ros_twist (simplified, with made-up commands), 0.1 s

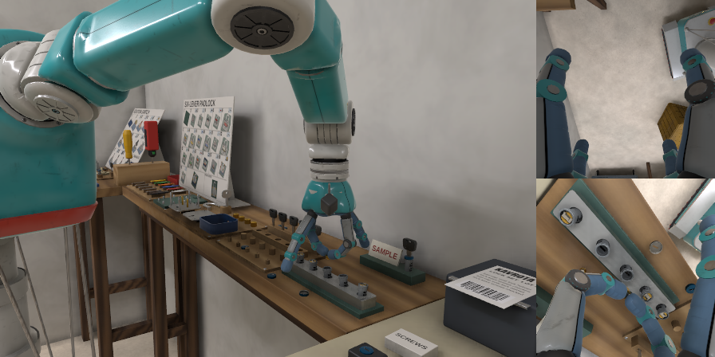R 332 -504 48, 0 -1 -100, 22 98 -1, 3, tips 0 -8 111, 86 0 116, 0 9 111, -87 0 116. L 269 502 236, 0 0 -100, 42 -91 0, 126, tips 0 73 123, 73 0 123, 0 -73 123, -73 0 123. Base. Camera -240 -864 294, 75 64 -18, 65 -76 0

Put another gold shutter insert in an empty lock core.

right_twist: {linear: {x: -0.023, y: -0.008, z: -0.005}, angular: {x: 0.03, y: 0.02, z: -0.19}}
right_gripper: {position: 0.000}
right_thumb: {thumb_x: 0.000, thumb_y: 0.000, thumb_z: 0.000}
right_index: {index_x: 0.000, index_y: 0.000, index_z: 0.000}
right_middle: {middle_x: 0.000, middle_y: 0.000, middle_z: 0.000}
right_ring: {ring_x: 0.000, ring_y: 0.000, ring_z: 0.000}
left_twist: {linear: {x: 0.000, y: 0.000, z: 0.000}, angular: {x: 0.00, y: 0.00, z: 0.00}}
left_gripper: {position: 0.126}
left_thumb: {thumb_x: 0.000, thumb_y: 0.000, thumb_z: 0.000}
left_index: {index_x: 0.000, index_y: 0.000, index_z: 0.000}
left_middle: {middle_x: 0.000, middle_y: 0.000, middle_z: 0.000}
left_ring: {ring_x: 0.000, ring_y: 0.000, ring_z: 0.000}
cmd_vel: {linear: {x: 0.000, y: 0.000}, angular: {z: 0.00}}
